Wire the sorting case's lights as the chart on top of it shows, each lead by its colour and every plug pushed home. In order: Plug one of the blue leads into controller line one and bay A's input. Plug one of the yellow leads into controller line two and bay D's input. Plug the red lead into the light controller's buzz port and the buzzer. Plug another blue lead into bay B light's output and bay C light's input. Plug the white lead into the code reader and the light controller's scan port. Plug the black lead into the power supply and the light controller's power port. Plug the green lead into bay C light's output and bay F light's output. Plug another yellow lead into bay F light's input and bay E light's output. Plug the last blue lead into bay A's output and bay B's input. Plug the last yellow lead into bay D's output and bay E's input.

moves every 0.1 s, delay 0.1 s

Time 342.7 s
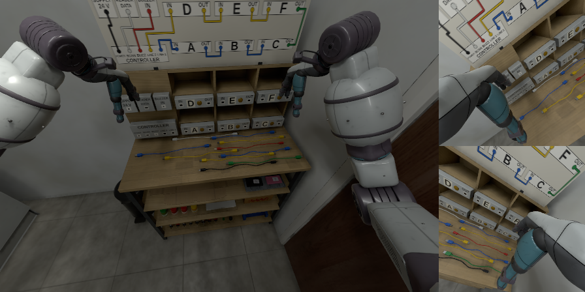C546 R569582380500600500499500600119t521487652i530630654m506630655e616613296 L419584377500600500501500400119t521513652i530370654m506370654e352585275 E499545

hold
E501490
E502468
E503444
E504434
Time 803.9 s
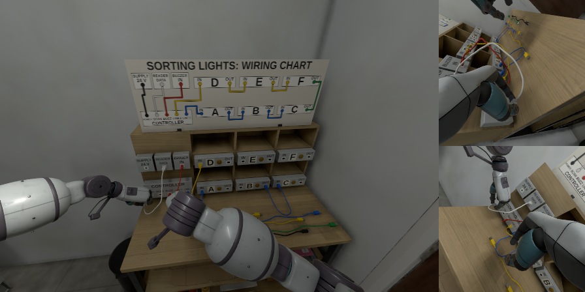C530 R470641350517595525451486586015t521533653i523583655m509554593e573644292 L414661388491588546402501480002t524458653i526427655m509444578e343573268 E500529

R493520499500513501500 L510504507500503500500
R494519500500514501500 L510505507500503500500
R493520500500514501500 L509505508500503500500t502481494
R493520501500513500500 L509504508500503500500
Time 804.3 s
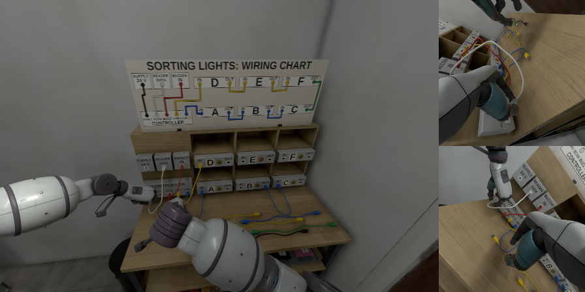C530 R467648350519596521467486593015t521533653i523583655m509554593e567648289 L418662390493588547401501484002t524458653i526427655m509444578e345575271 E500529

R492519502500513500500e481505494 L510503508
R492518504500513501500 L509503507500502500500
R490515508500513501500 L507502506
R488514511499513501500 L505502505
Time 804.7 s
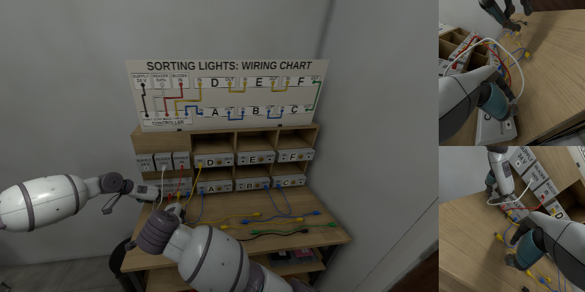C530 R464657351521596516488486598015t521533653i523583655m509554593e556651285 L422664394495588547401501488002t523458653i526427655m509444578e348577276 E500529

R487510513500512501500 L503501505
R487509513500511501500 L503501505
R488508513500510501500e478495504 L502501504
R490507512500509501500e484491510 L502501504
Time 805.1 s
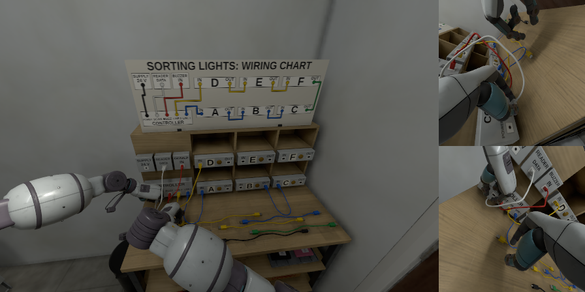C530 R459662357522597511506488599015t521533653i523583655m509554593e546650286 L424665396495588547401501488002t523458653i526427655m509444578e350578278 E500529

R494504507500505500500
hold
L500499500
hold
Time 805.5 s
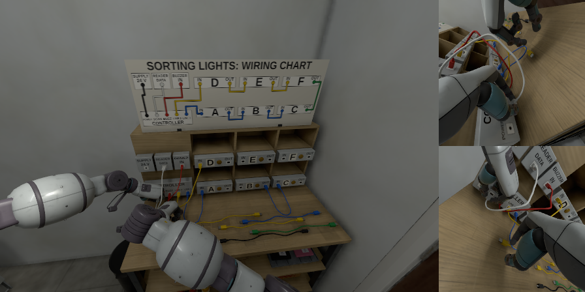C530 R457664359523597509513488598015t521533653i523583655m509554593e543649288 L424665397495588547401501488002t523458653i526427655m509444578e350578278 E500529

hold
hold
R497503504500503500500e497496505 L501501501
R494505507500506501500e492493508 L501500502
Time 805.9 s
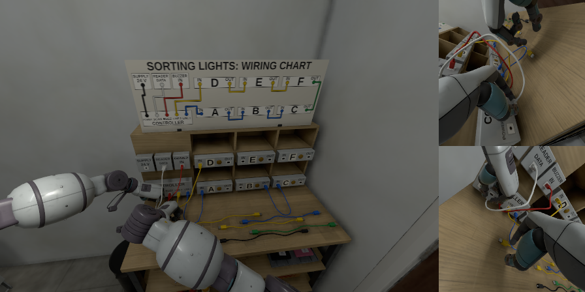C530 R456664359523597509513488598015t521533653i523583655m509554593e543648288 L424665397495588547401501488002t523458653i526427655m509444578e350578279 E500529

R493505508500506501500e491491509 L501500502
R494504507500505500500e493491509 L501501502
R495503506500504500500e494492509
R496503505500503501500e496493509
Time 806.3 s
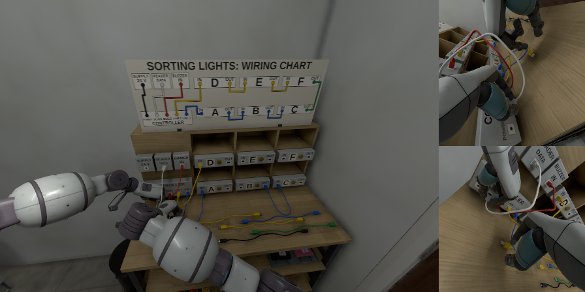C530 R454666362523597507521488597015t521533653i523583655m509554593e540645292 L425665398495588547401501488002t523458653i526427655m509444578e351579280 E500529

R497501503500502501500e500492509
R499500502 L500499501
R500500501500501500500e501496505
hold
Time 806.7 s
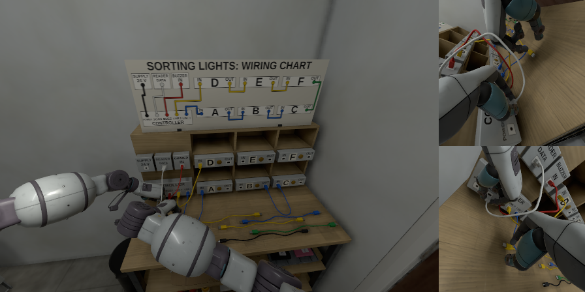C530 R453666364523597507524488596015t521533653i523583655m509554593e540642295 L425665398495588547401501488002t523458653i526427655m509444578e351579280 E500529

hold
hold
hold
L500500501
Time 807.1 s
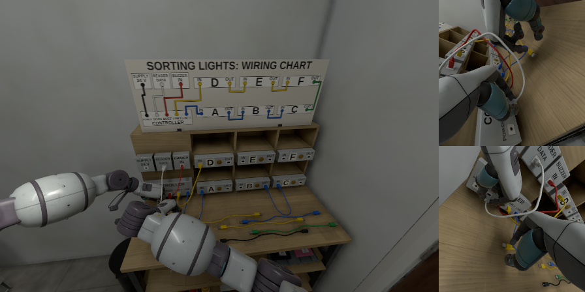C530 R453666363523597506524488596015t521533653i523583655m509554593e540642295 L425665398495588547401501488002t523458653i526427655m509444578e351579280 E500529

L500499502
L500499502501499499500
L500500502501498498500
L499501502501498497500
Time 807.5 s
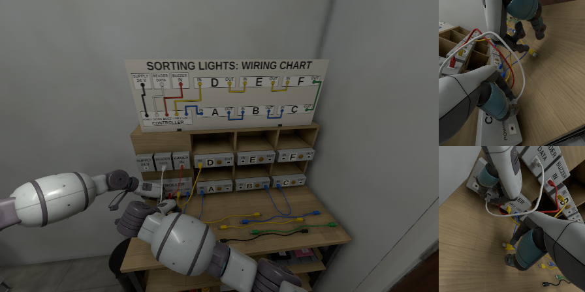C530 R453666363523597506524488596015t521533653i523583655m509554593e540642295 L425665399496588547401502487002t523458653i526427655m509444578e351579279 E500529

L499500503
L500500502501499498500
L501500502
hold
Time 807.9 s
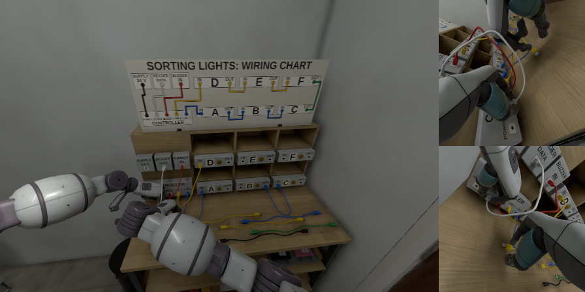C530 R453666363523597506524488596015t521533653i523583655m509554593e540642295 L425665400498588548401505485002t523458653i526427655m509444578e351580279 E500529

hold
hold
L500500500501499500500
hold
L500500501
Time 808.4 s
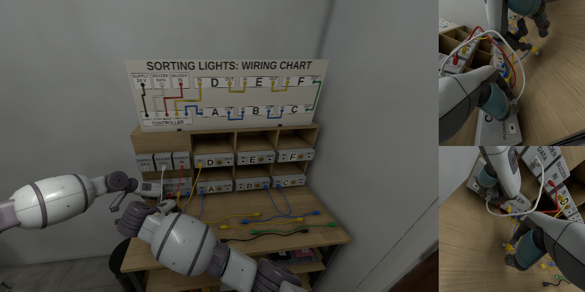C530 R453666363523597506524488596015t521533653i523583655m509554593e540642295 L425665400497587549401506484002t523458653i526427655m509444578e351580279 E500529

L500500502501500500500
L500500503
hold
L500500502
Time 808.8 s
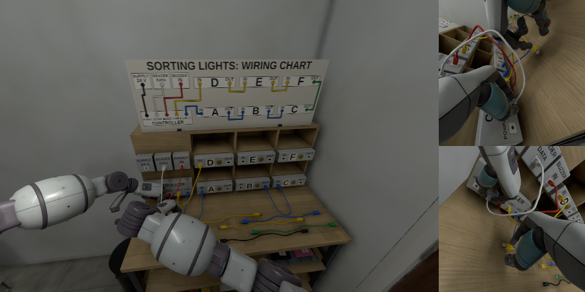C530 R453666363523597506524488596015t521533653i523583655m509554593e540642295 L425665401497587550401506484002t524458653i526427655m509444578e351581279 E500529

L500500503
hold
hold
hold
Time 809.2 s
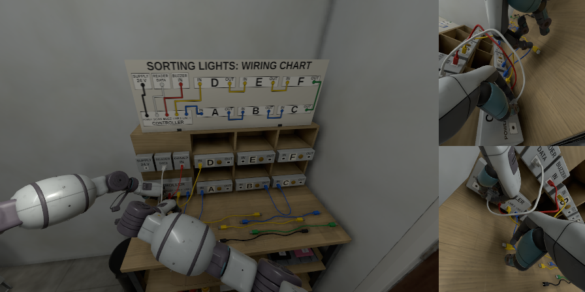C530 R453666363523597506524488596015t521533653i523583655m509554593e540642295 L425665401497587550401506485002t524458653i526427655m509444578e351581279 E500529

Lt503473490i504528488
L499501502t503471489i504529487
L498501504
L498501505
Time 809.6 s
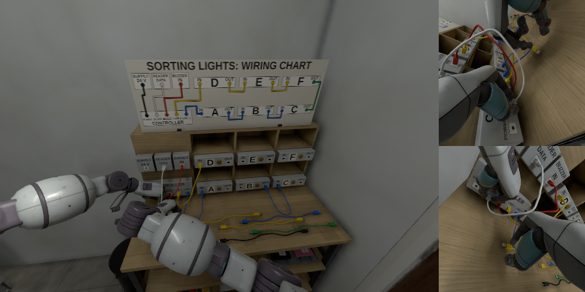C530 R453666363523597506524488596015t521533653i523583655m509554593e540642296 L425665401497587550401506485002t524458653i524427654m509444578e351581280 E500529

hold
L498501506
hold
L497500507
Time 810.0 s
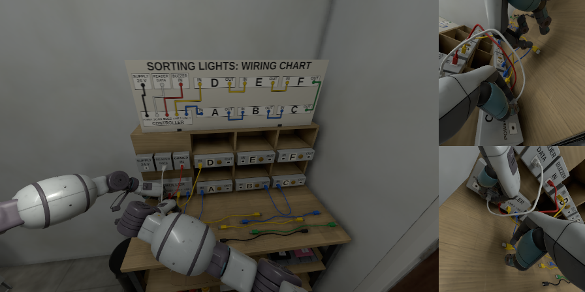C530 R453666364523597507524488596015t521533653i523583655m509554593e540642296 L425665402497587549401506485002t524458653i524427654m509444578e351581280 E500529

L497500506
hold
Lt501471489i506530487
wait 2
L497501506
L496501507
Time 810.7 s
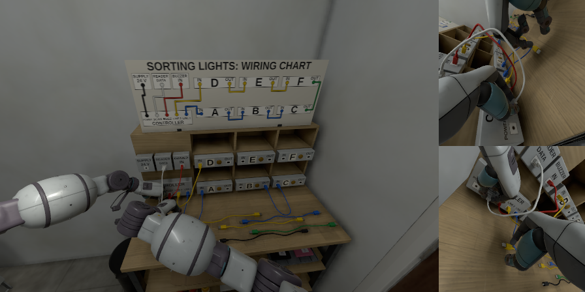C530 R453666364523597507524488596015t521533653i523583655m509554593e540642296 L425665402497587549401506485002t525458653i524427655m509444578e351581280 E500529

Le502497504
L496501508
L496501509t500472489
L496502509t500471488
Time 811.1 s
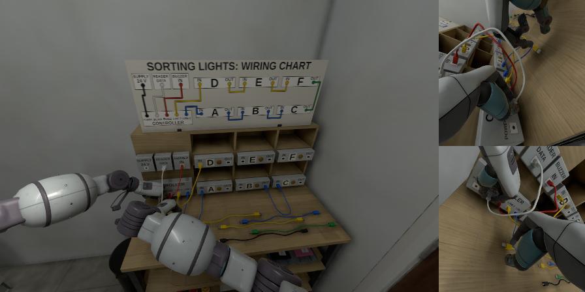C530 R453666364523597507524488596015t521533653i523583655m509554593e540642296 L424666403497587549401506485002t525458653i524427655m509444578e352581281 E500529

hold
L496502508
hold
hold
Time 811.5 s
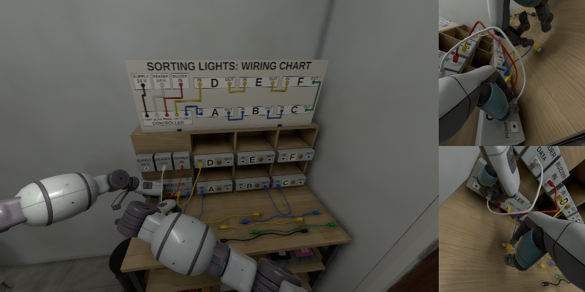C530 R453666364523597507524488596015t521533653i523583655m509554593e540642296 L424666403498587549401506485001t524457653i524427655m509444578e352581282 E500529

hold
hold
L496502507
L496502508
L496502509
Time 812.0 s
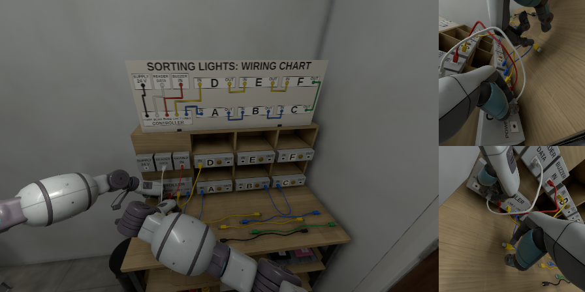C530 R453666364523597507524488596015t521533653i523583655m509554593e540642296 L424666404498587549401506485001t524457653i524427655m509444578e352581282 E500529

L496502510
L496503510
hold
hold
